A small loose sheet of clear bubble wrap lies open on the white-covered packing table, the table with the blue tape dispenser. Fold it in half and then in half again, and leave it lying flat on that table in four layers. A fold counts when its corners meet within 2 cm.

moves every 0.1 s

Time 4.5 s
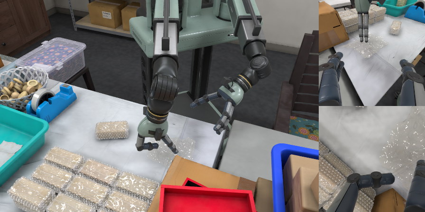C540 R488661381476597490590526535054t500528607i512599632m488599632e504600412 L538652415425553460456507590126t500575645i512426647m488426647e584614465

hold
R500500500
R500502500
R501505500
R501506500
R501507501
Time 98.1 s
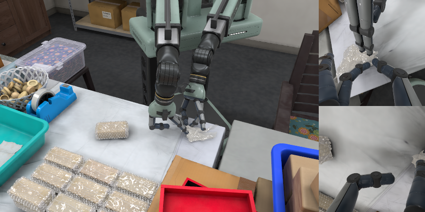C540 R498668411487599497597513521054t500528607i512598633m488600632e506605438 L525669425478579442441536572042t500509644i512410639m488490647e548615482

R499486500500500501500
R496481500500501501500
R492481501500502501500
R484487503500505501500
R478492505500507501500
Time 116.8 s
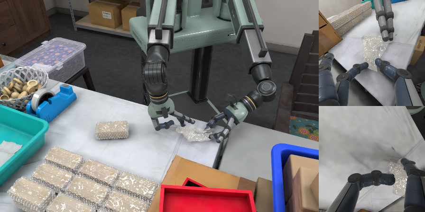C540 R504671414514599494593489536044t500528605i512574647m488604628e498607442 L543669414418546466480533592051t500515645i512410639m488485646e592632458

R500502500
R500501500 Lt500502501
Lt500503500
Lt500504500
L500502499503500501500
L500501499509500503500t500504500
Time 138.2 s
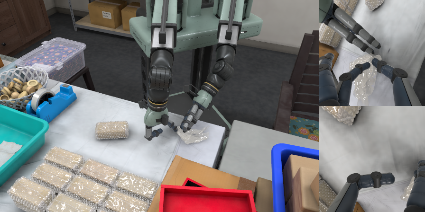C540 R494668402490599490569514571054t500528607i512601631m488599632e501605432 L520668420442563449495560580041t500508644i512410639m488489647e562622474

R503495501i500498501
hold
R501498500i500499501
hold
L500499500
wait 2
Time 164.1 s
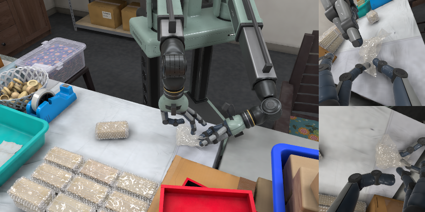C540 R508657406503600500600497497039t500528604i512603628m488566647e507595431 L536669406411544490513546588043t500510645i512410639m488489647e590634436

R453509506499500490500
R461513505500500492500t500500499
R476518504500500495500
R489523502 L500500500501500500500
R499527501 L500498498508500500500
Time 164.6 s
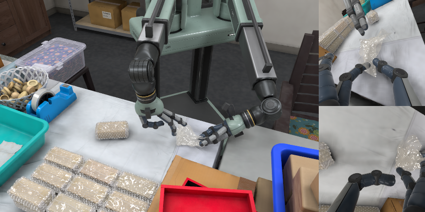C540 R495663407514599500599486497040t500528603i512603628m488566647e490601432 L536669406411544490513546588043t500510645i512410639m488489647e590634436

R502527500 L499495497514501500500
R502520500 L496495496518501500500
L492495496518501500500
L489496497517500500500
Rt500500499 L488497497515500500500
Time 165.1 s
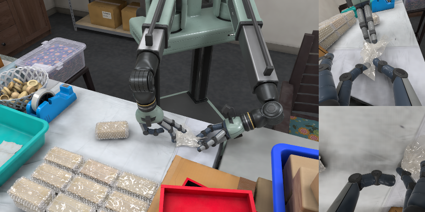C540 R495671407514599500599486497040t500528603i512603628m488566647e491607432 L534668405411545500513527595043t500511646i512410639m488490646e588633429

L489500498512500500500
L491503499508500500500
L494503499505500500500
L497502500
hold
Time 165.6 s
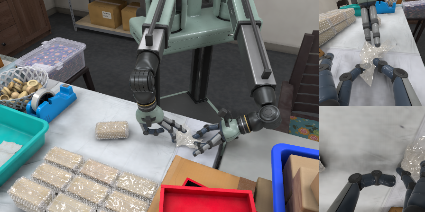C540 R495671407514599499599486497040t500527602i512603628m488565647e491607432 L531668404411545505513515598043t500511646i512410639m488491646e586633425

hold
Lt500511500
Lt500514500
Lt500523504
Lt500523503
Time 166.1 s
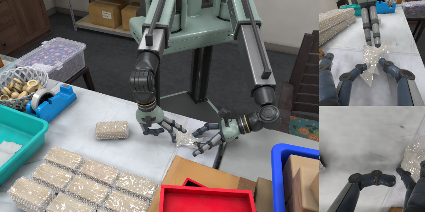C540 R495671407514599499599486497040t500527602i512603628m488565647e491607432 L531668404411545505513515598062t500530648i512410639m488491646e585633425

Lt500523501
Lt500524499
Lt500521498
Lt500516498
Lt500512498
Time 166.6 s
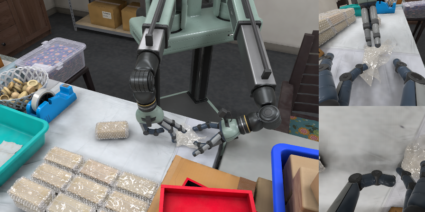C540 R495671407514599499599486497040t500528602i512603628m488565647e491607432 L531668404411545505513515598094t500561647i512410639m488491646e585633425

Lt500509499
Lt500508499
Lt500507499
Lt500508498
Lt500509497
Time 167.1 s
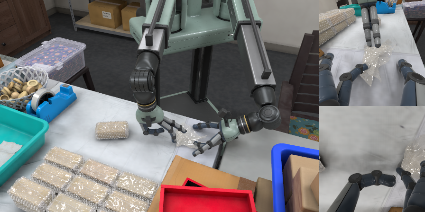C540 R495671407514599499599486497040t500528602i512603628m488565647e491607432 L531668404411545505513515598105t500573645i512410639m488491646e585633425

R500494500 Lt500511496
R499485500500500501500 Lt500511495
R499476501500500502500 Lt500510495
R501471501500499503500 Lt500508496
R510471500500499505500 Lt500504498
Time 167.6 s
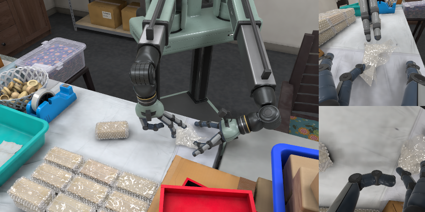C540 R495664407511599499599489498040t500528602i512603628m488565647e491602433 L531668404411545505513515598120t500588639i512410639m488491646e585633425

R522474500501500507500 Lt500502499
R533480499501500508500 Lt500501499
R541487500501500508500 Lt500501500
R546493500500500508500 Lt500499500
R548497500500500507500
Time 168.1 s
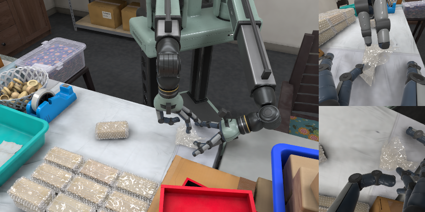C540 R509658407501600500600499498040t500528602i512603628m488565647e506596432 L531668404411545505513515598121t500588639i512410639m488491646e585633425

R541498500500500505500 Lt500499500
R526499500500500503500
hold
hold
hold
hold
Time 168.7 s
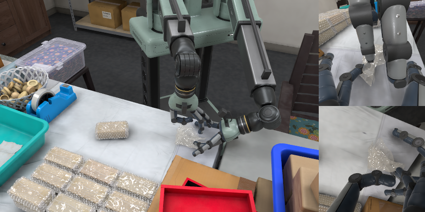C540 R517657407497600500600503498040t500528602i512603628m488565647e517595432 L531668404411545505513515598120t500588638i512410639m488491646e585633425

Rt500496507
Rt500488520
Rt500487522
Rt500484521
Rt500483516
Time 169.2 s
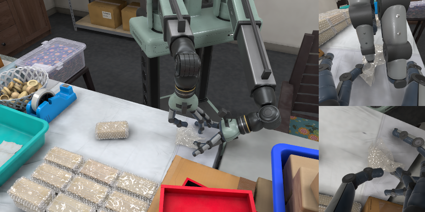C540 R517657407497600500600503498055t500512628i512603628m488565647e517596432 L531668404411545505513515598120t500588638i512410639m488491646e585633425

Rt500485512
Rt500489510
Rt500492508
Rt500493507
Rt500495504
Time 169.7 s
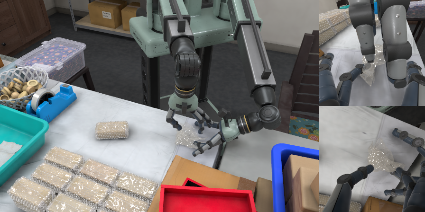C540 R517657407497600500600503498072t500495643i512603628m488565647e517596432 L531668404411545505513515598120t500588638i512410639m488491646e585633425

hold
hold
R502506498
R503513496
R504517495
R504517495
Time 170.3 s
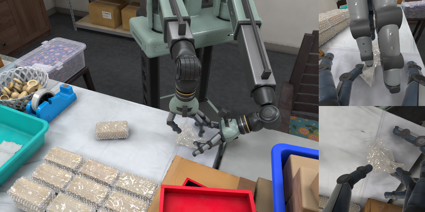C540 R518661406497600500600503498074t500493644i512603628m488565647e517598431 L531668404411545505513515598120t500588638i512410639m488491646e585633425

R505516496t500501500
R504515497
R503513498
R501511499
hold
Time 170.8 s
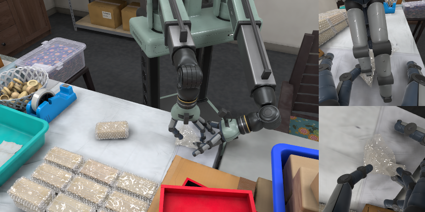C540 R519666405497600500600503498073t500494644i512603628m488566646e518603430 L531668404411545505513515598120t500588638i512410639m488491646e585634425

hold
hold
R500502500
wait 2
R500502500500501496500
R500502501500501491500
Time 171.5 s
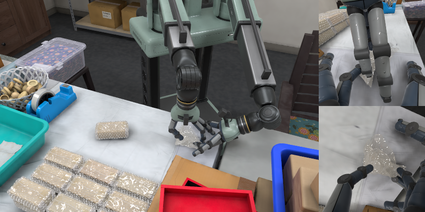C540 R519667405499600500600501498073t500495643i512603628m488567646e518604430 L531668404411545505513515598121t500588638i512410639m488490646e585634425

R499502501500501486500
R498502501500500484500
R498501500500500483500
R498501500499500483500
R499501500499500483500
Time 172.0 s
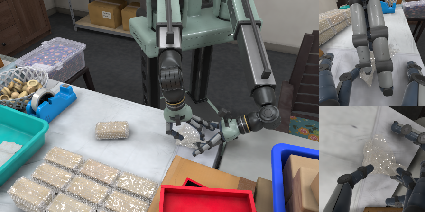C540 R519667405520598499598480497072t500496643i512603628m488566646e508604430 L531668404411545505513515598121t500588638i512410639m488491646e585634425

R499501500499500484500
R498501500500500484500
R498501500500500484500
R499501500500500488500
hold
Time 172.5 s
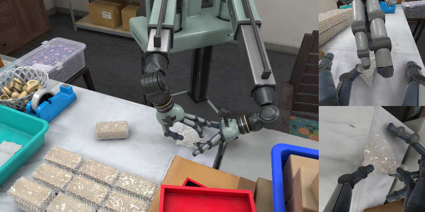C540 R518667405539592499592461498071t500496643i512603628m488566646e497607431 L531668404411545505513515598120t500588638i512410639m488491646e585634425

hold
hold
hold
hold
hold
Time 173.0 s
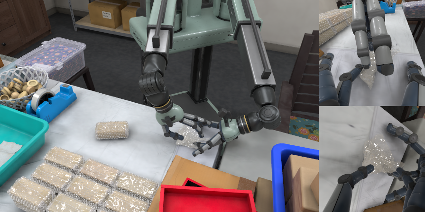C540 R518667405541591499591459498071t500496643i512603628m488566646e496608431 L531668404411545505513515598120t500588638i512410639m488491646e585634425

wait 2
R500495500500500501500
R500489500500500502500
R500485501500500503500
R499483501500500505500t500498501
R498484501500500506500
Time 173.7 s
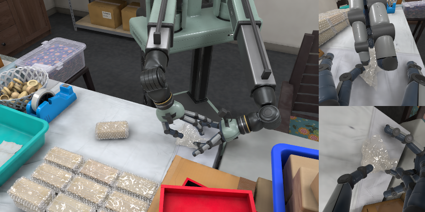C540 R518664406538593499593462498073t500494644i512603628m488566646e497604431 L531668404411545505513515598120t500588638i512410639m488491646e585633425

hold
hold
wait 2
L500499500
hold
hold
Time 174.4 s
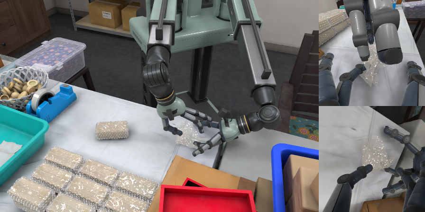C540 R518661406534594499594466498074t500494644i512603628m488566646e499601431 L530668404411545505513515598120t500588638i512410639m488491646e585633425

hold
hold
R498495501500500504500
R496490501500500507500
R497490501500500507500
hold
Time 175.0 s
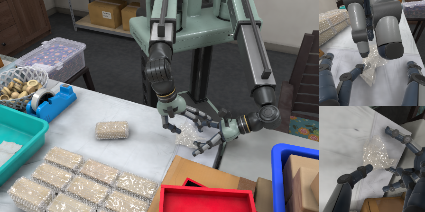C540 R516659406529596499596471498074t500494644i512603628m488566646e500599432 L531668404411545505513515598120t500588638i512410639m488491646e585633425

hold
hold
hold
R502499500501500507500
R504498500501500514500
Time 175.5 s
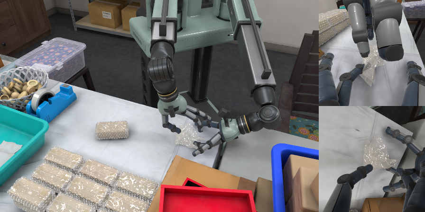C540 R516659406524597499597476497074t500494644i512603628m488566646e502598431 L530668404411545505513515598120t500588638i512410639m488491646e585633425

R506497500501500520500
R507497500501500522500
R507497500501500523500 L500498501
R507498499500500522500 L500497502
R507503499500500518500 L500496502
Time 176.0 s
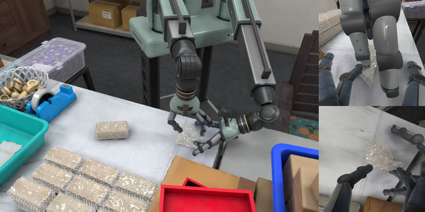C540 R518658406495600500600505497074t500494644i512603628m488566646e517596430 L530667405411545505513515598121t500588638i512410639m488490646e585633425

R506509499500500513500 L500495502
R505513499
R503514499
R501513499 L501498501
R500513500500500501500
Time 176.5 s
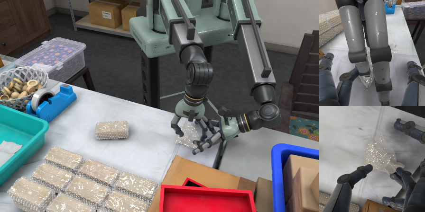C540 R519663405486599501599514497074t500494644i512603628m488566646e524600430 L530667405411545505513515598121t500588638i512410639m488490647e585632426

R499512500
R498510500
R498507500
hold
hold
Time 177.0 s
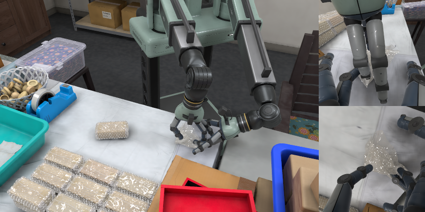C540 R519666405486599500599514498075t500494644i512603628m488568646e524603430 L531666405411545505513515598121t500588638i512410639m488489647e585632426

hold
R501495500500500499500 L500502500499500499500
R503488500500500497500 L500504499
R501481501500500494500 L500504499
R498477501500500491500
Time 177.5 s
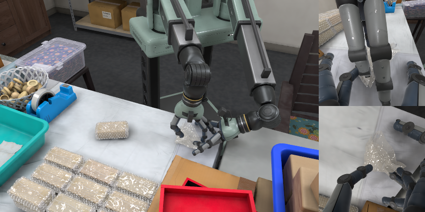C540 R519663405490600500600510498074t500494644i512603628m488567646e523601430 L531668405411546505514516598121t500588638i512410639m488490647e585633426

R491477502500500487500
R485481503500500484500
R477487504499500482500
R477492503499500484500
R483496502499500489500
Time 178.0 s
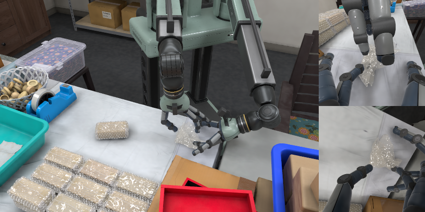C540 R513657406512599500599488498074t500494644i512603628m488566646e508595431 L530668405411546505514516598121t500588638i512410639m488490646e585633426

R492498501
hold
hold
hold
R498499500500500499500
R496500501500500498500
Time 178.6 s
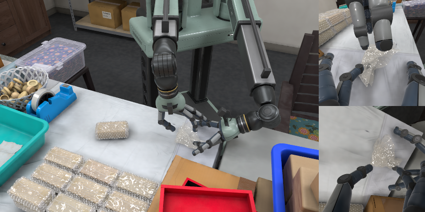C540 R512657406515599499599485498074t500494644i512603628m488566646e504596432 L530668405411546505514516598121t500588638i512410639m488490646e585633426

L500500500501500500500
R498500501500500498500
hold
R500499500
hold
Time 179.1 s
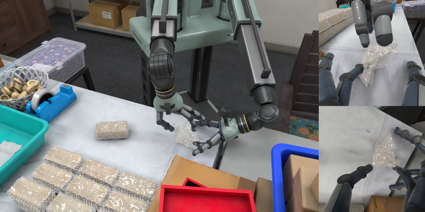C540 R511657407518598500598482498074t500494644i512603628m488566646e502596432 L530668405411546505513515598121t500588638i512410639m488490646e585633426

hold
R509506500500500498500
R518513500500500495500
R521518500500500494500
R517519499500500495500
R511518499
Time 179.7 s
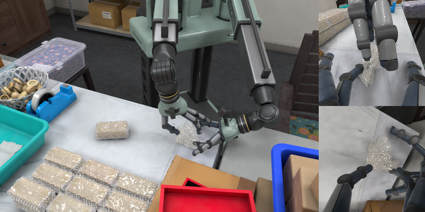C540 R516662406523597500597477498074t500494644i512603628m488566646e503600432 L530668405411546505513515598121t500588638i512410639m488490646e585633426

R506517500
R503512500 L501498501
L501496501500500501500
hold
hold
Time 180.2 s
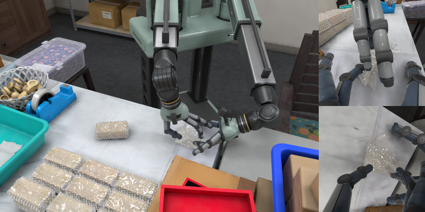C540 R518666406524597500597476498073t500494644i512603628m488566646e504604431 L531667405411545505513515598121t500588638i512410639m488490646e585633426

R500500501
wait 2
Lm500491499
Lm500487502
Lm500482504
Lm500482503
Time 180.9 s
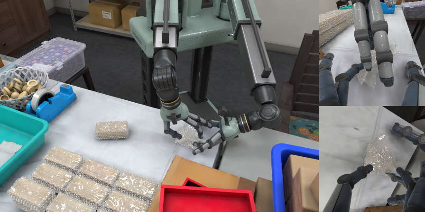C540 R517667406524597500597476498073t500495644i512603628m488566646e504604432 L531667405411545505513515598126t500588638i512410639m488478648e585633426

Lm500482502
Lm500481501
Lm500481500
Lt500499501m500481499
Lm500481497
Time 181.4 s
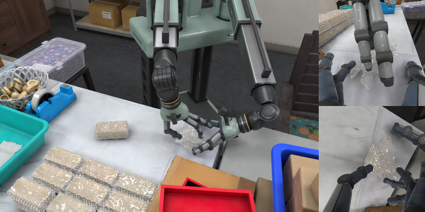C540 R518667406524597500597476498073t500495644i512603628m488566646e504604432 L531667405411545505513515598126t500588639i512410639m488451650e585633426

Lm500481496
Lm500484496
Lm500489498
Lm500492498
Lm500493499
